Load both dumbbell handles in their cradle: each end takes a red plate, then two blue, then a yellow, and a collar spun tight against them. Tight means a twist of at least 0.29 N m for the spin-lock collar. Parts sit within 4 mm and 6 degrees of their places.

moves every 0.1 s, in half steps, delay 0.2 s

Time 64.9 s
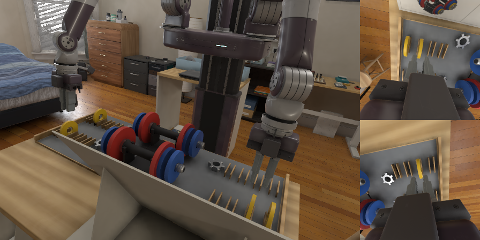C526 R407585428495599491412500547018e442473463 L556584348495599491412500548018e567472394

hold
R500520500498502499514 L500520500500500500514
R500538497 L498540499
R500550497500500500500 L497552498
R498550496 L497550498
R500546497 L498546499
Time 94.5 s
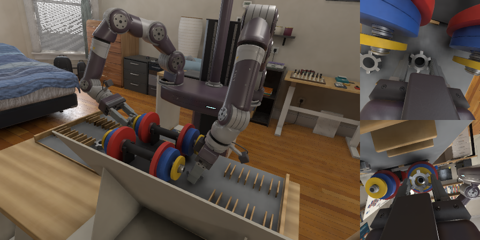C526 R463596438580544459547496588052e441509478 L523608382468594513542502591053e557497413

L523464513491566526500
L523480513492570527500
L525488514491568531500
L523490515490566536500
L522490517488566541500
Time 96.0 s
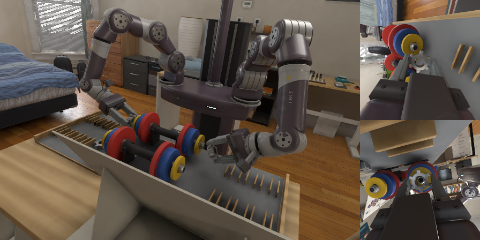C526 R463596438580544459547496588052e441510478 L536594393434550556534587463053e577511399

L496504525477528566500
L488508526484522551500
L479512524490518533500
L483510515495510516500
L494506508498504506500
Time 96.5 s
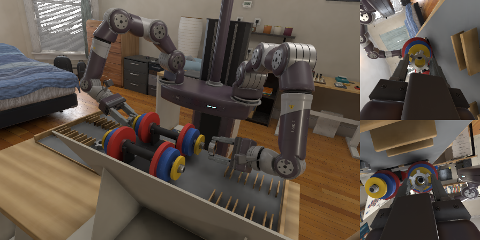C526 R463596438580544459547496588052e441510478 L535595399429523566476581447053e577524394

hold
L502500501
hold
hold
R506502499 L496500505
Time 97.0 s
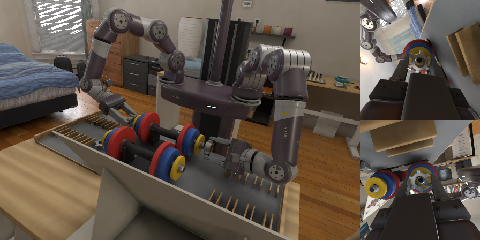C526 R463596438580544459547496588052e441510478 L534596400430521568471579446053e576525394

R512502497 L491500508
R514502495 L488500509
R511500496 L491502506
R507502498 L495502504
hold
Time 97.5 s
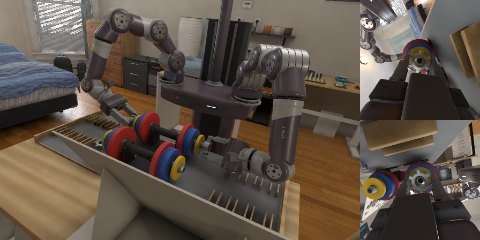C526 R465596437580544459547496588052e442509478 L532596402430521568471579446053e575525394

hold
R504502498508500496500 L499500502491500506500
R503502500516500492500 L502500501483500509500
R503502500524500488500 L502500501473500515500
R503502500529500485500 L502500501467500517500
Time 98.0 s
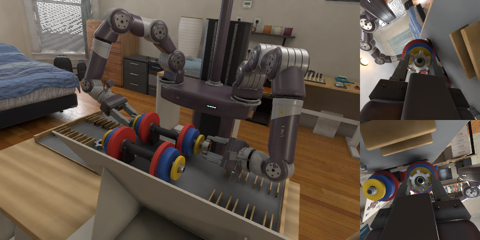C526 R465596437581544461547490588052e442510477 L532596402429523567468575441053e575523394

R502502501533500483500 L502500501463500519500
R502502501535500481500 L502500501463500519500
R502502501535500481500 L502500501463500519500
R502502501535500481500 L502500501463500519500
R502502501535500481500 L502500501465500519500
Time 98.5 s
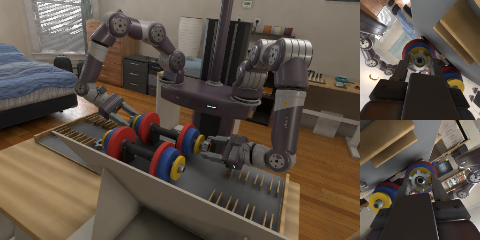C526 R465596437588540474543458580052e441514473 L532596402425530558458546422053e577518397

R502502501533500483500 L502500501465500519500
R502502501531500483500 L502500501467500517500
R502502501527500485500 L502500501471500515500
R502500501521500489500 L502500501479500511500
R500500503513500493500 L503500500486500509500
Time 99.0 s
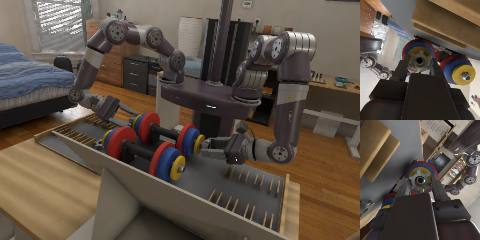C526 R465596437594532484534431564052e439520469 L532596402419534549453513413053e579514400

R496500505506500495500 L507500498492500504500
R494500505 L510500497
R492500507500500500500 L511500496
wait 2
R502500501 L502500501
hold
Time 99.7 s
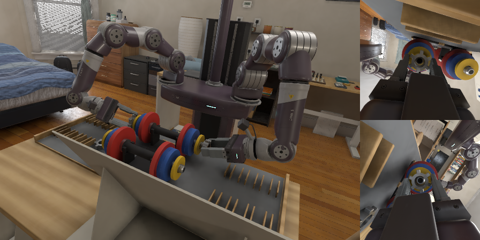C526 R465596437595529486532426559052e439522468 L532596401418534546453505412053e580514400

hold
hold
R500502503500500500514 L502502501500500500514
R500502503500500500505 L502502501500500500505
R502502501500500500497
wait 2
R500500503500500500496
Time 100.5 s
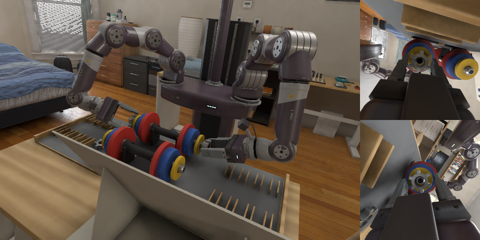C526 R465596437595529486531425559066e439522468 L532596401418534546453505412058e580514400

L500500503
R502500501500500500497
hold
R500502500500500500497
R496494495497500500500 L500512503
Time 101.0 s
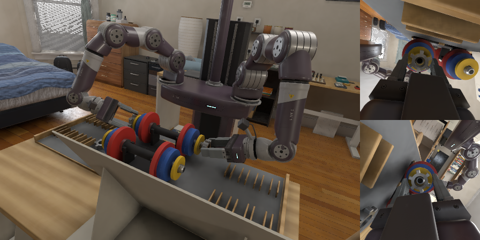C526 R465596437595529486531425559060e439522468 L532596402418534546453506412058e580514400

R490474480496500502500 L502536507501500498500
R493470480495500504500 L504534511504500498500
R509500514494500505500 L504486511504500498500
R523534545492500504500 L501442506504500498500
R527554551493500502500 L494426498504500498500
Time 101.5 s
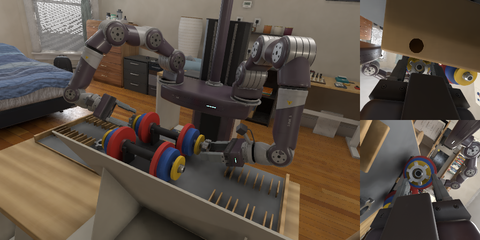C526 R464592434594531486533428561057e440519468 L532601403419534547453508412058e580516400

R517546531494498501500 L490450490
R496514492494498501500 L491502486503500500500
R479482459495500504500 L493552490506500499500
R478452453494500505500 L500578500504500498500
R482450464494502505500 L504570511502500497500
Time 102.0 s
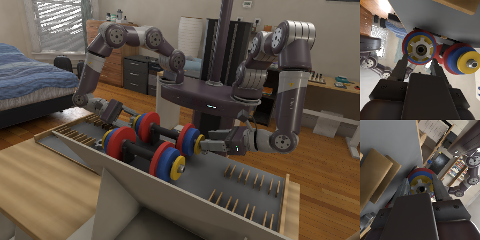C526 R466599439594531484534433565058e439522469 L530592401419534548453512413059e578513401

R499478494495500504500 L508532516502498497500
R517512528493500502500 L508480519504498498500
R528546549492500504500 L502438507
R524556541492502504500 L496426492502502497500
R513548520496500502500 L492456484504502498500
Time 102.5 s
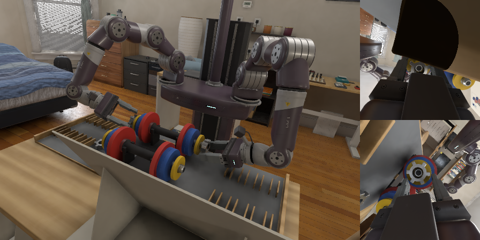C526 R466594436592534481537438569058e440517470 L531598403419534549454516413059e579513401

R496514489495498504500 L492502484504500498500
R481472463494498505500 L496554495506500499500
R480444457495500504500 L502576507
R486442469495502504500 L509564514503500500500
R499470494494500505500 L511528519502500497500
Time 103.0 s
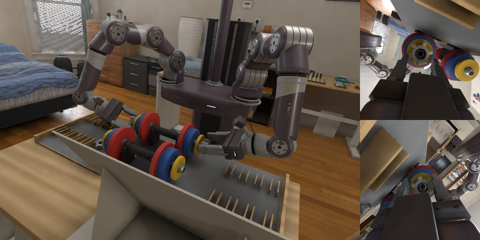C526 R466596437591536480538443573059e441517470 L530596402421533551453521414058e577517399

R517518528492500504500 L506478515502498497500
R524552544493500502500 L498438503502500497500
R518564536493500502500 L490428490504502498500
R509550517493500502500 L489454484
R494510485495500504500 L491506483503500500500
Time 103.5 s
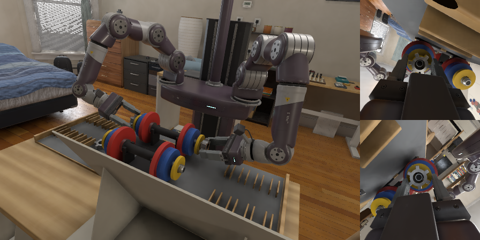C526 R468597438590538477541449576058e441517471 L530594402421534552454524415058e577511402

R484468462494500505500 L496552492504500498500
R484440462494500505500 L504576511504498498500
R488440473494502505500 L509566517503498500500
R502476501495500504500 L511524521504498498500
R514518528493500502500 L506476515502500497500
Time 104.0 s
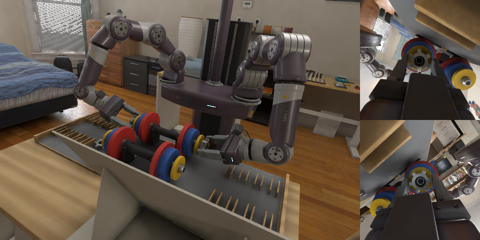C526 R466592434589539475542455579057e443512472 L530599403422533553454528416058e577519398

R518560539493500502500 L497438498502500497500
R514568531493500502500 L489430484
R504550511493500502500 L487460480504500498500
R492510484494500505500 L489508484504500498500
R486464466494500505500 L498554499506500499500
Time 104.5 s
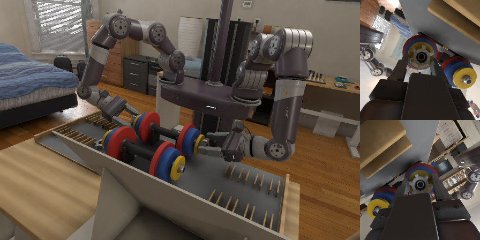C526 R468601439588540472543461581057e441517472 L529590402422533554455531416058e576511401

R486434466494500505500 L508574516503500500500
R492438481494502505500 L512562524501498498500
R503474502495502504500 L510526523502500497500
R515524527493502502500 L504476511502500497500
R517560533493500502500 L496440495502500497500
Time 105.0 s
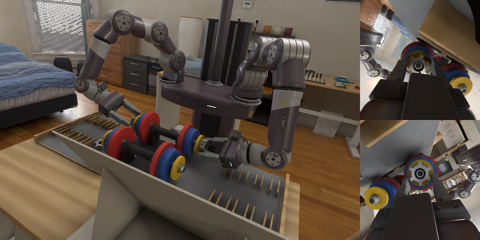C526 R466590434586542470545468583057e445508474 L530601404423532555456536418058e577520398

R510570523493498502500 L487432480504500498500
R501550506495498504500 L485460476
R492504484495500504500 L492510484503500500500
R488460473495500504500 L502552501504500498500
R488432476 L511574521
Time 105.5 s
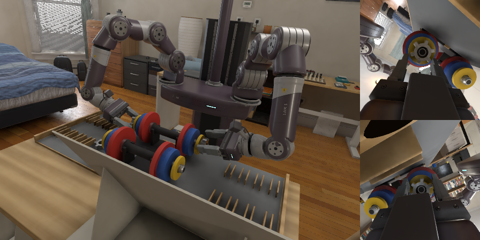C526 R468602438585542468545474585058e442516473 L528590400424532556456539419058e575514400

R493436487 L515564527
R502474507 L513524523
R513522523 L504478511
R515564527 L492438491
R508572516500500500500 L483430477
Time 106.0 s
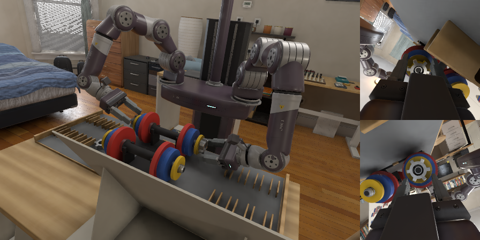C526 R468591435584543467546476586057e445508475 L530600405424531557457541420058e576518399

R502552504 L484460478
R493508487 L491506488
R489458474 L505554504
R489432474 L513572520
R497436488 L517560528
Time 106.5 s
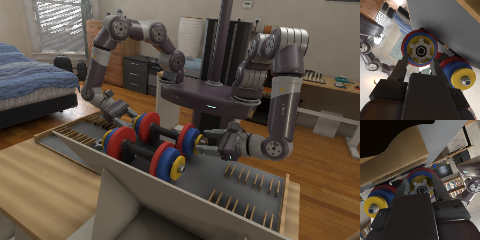C526 R468600436585542467545476586058e443514473 L527592401424532557457541420058e574516399

R502468501 L511524519
R507524510 L500486500
R506550512 L490464487
R502534507 L491470488
hold
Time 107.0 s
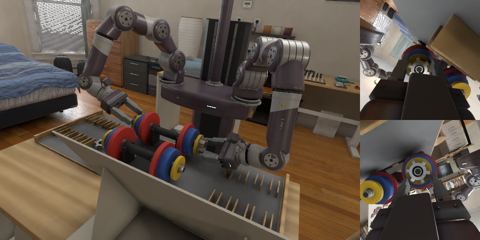C526 R468594435584542467546476586057e444511474 L529598404424531557457541420057e575517399

hold
hold
hold
R498472499 L506526515
R498454499 L512542524
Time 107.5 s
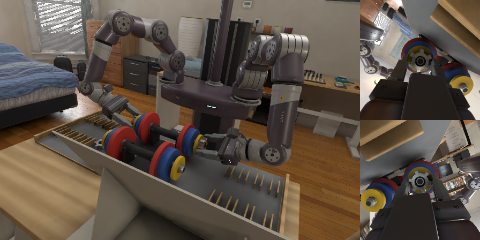C526 R468596435584542467546476586057e444511474 L529596403424532557457541420058e575516399

R507488510 L507506513
R513542523 L499454494
R511572521 L489432479
R507566510 L487446475
R498522493 L491494483
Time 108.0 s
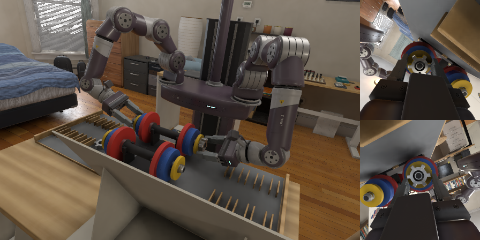C526 R469597436584542467546476586058e444512474 L528595403424532557457541419058e575513401

R488474476 L495544496
R488440476 L508568516
R494430485e517466508 L513570525e509538479
R501460498 L513534523
R511510519 L509490514
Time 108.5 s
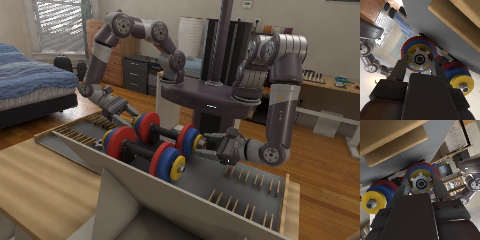C526 R468594435585542467545476586058e446509474 L528599404424531557456541420058e575520398

R515556529 L495448496
R510574523 L486428479
R504560511 L485450476
R496522492 L487492480
R490472477 L498542499
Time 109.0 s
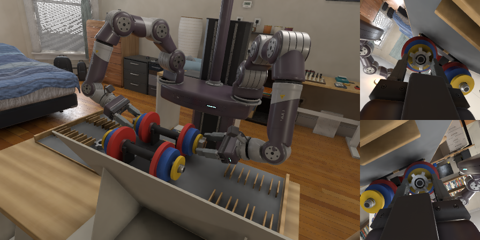C526 R470601437584542467546476586057e443515474 L528591402424532557457541419058e574512400

R490436477 L509572517
R493432487 L513568525
R500456500 L515534524
R510512520 L507490510
R515556529 L498448496
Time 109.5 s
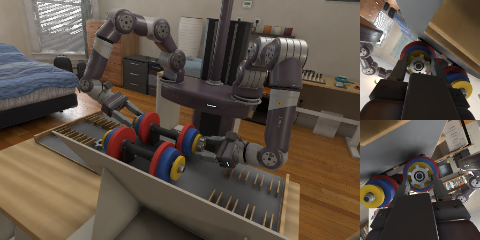C526 R468590434584543467546476586057e447507475 L529600405424531557457541420058e575520397

R513572523 L487432480
R507562510 L485448473
R496520492 L491496483
R489474474 L497544498
R491438476 L508568516
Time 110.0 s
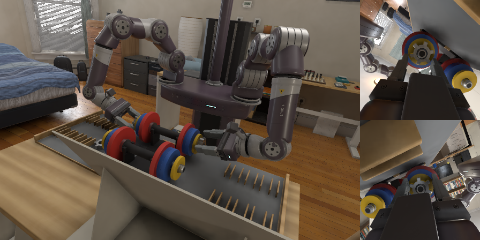C526 R470602437584542467546476586057e443516473 L526590401424532557457540419058e574513400

R493428482 L513570525
R502460501 L512532524
R513510523 L507492513
R514554528 L496450495
R512574527 L487428480
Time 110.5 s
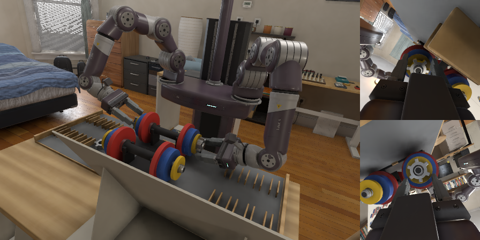C526 R469590434584543467546476586057e447508475 L528600406424531557457541420058e575518398

R503558512 L484450475
R495524494 L489492481
R488472476 L500542500
R488436473 L512570517
R495432486 L518562529
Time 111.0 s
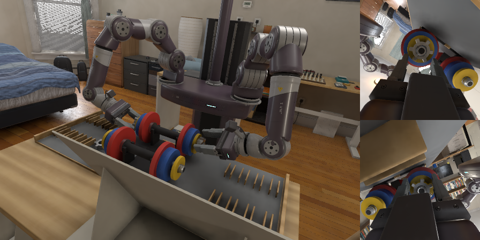C526 R470601436585542467545476586058e444514473 L526592401424532557457541419058e573515399

R503456502 L513538525
R511508519 L506488512
R515558529 L497450498
R513572523 L484434478
R507562510 L484446475
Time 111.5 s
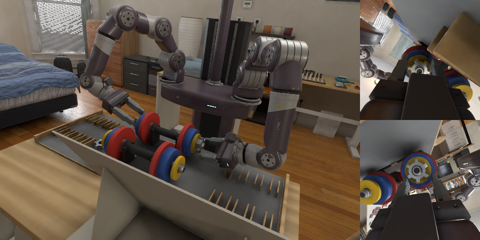C526 R470593435584543467546476586058e446510475 L528598406424532557457541419059e575516399

R496518492 L489494484
R488472476 L498542499
R488438476 L509568517
R494430485 L517568531
R503460502 L512538524
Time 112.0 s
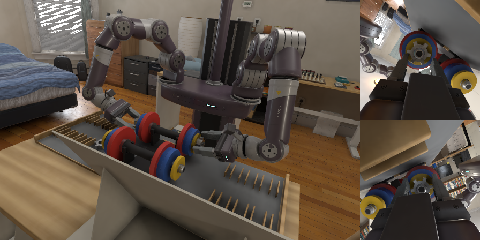C526 R470597434585542467545476586058e446512473 L526595403424531558456541420060e573518398

R513506520 L506488512
R515556527 L495450494
R510576520 L485426476
R501564506 L483446469
R498530493 L486486472
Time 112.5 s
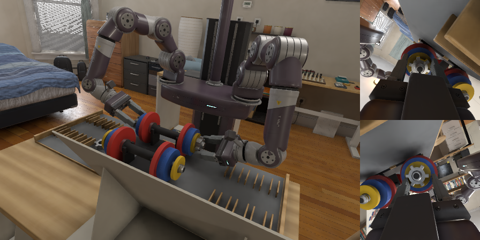C526 R471596435584542466546477586058e445513474 L527595405424532557457542420057e574513400

R491474478 L500542497
R491434476 L511572519
R497428488 L517570528
R500448500 L517544533
R508502519 L506490515
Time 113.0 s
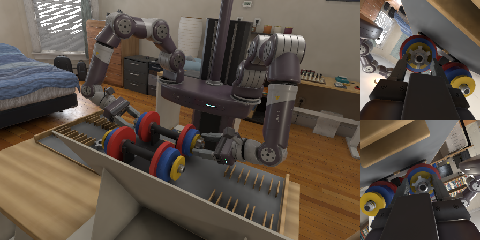C526 R470594434584543468545476586058e447509474 L526598404424530558456542421059e574520398

R514538528 L500446500
R508536516 L492458491
R498516499 L492492491
R499506494 L496508495
hold
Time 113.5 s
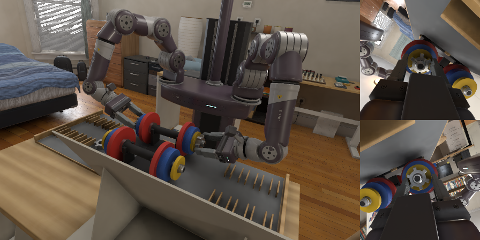C526 R471595435584542466546477586057e446511474 L527595405424532557457541420058e574515400

L499502502
hold
R500502500
hold
hold
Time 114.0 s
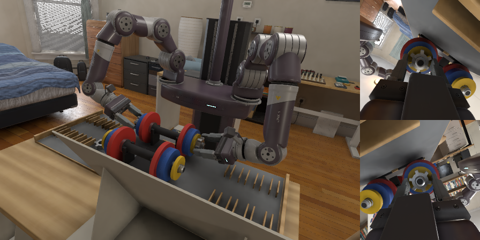C526 R471596435584542467545476586057e446511474 L526596404424532557457541420058e573516399

R498504499 L501502498
hold
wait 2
R498474499 L507528513
R500454500 L513544525
R507490510 L509504514
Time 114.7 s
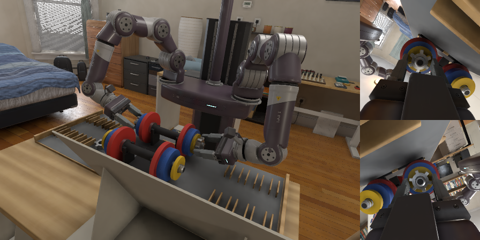C526 R470594434584542467545476586057e447510474 L527598405424532557457541420058e574518399

R514544521 L496452495
R509572517 L485432476
R506572512 L483444469
R498528493 L490492477
R489472479 L501538496
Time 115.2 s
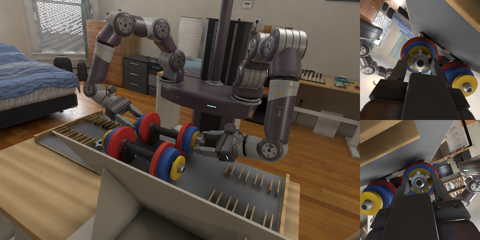C526 R471602436585542467545476586057e444515473 L525591402424532557457541420057e573512401

R489438479 L511568519
R493432487 L515570529
R500478500 L507536518
R503526510 L495484496
R505538514 L493472490
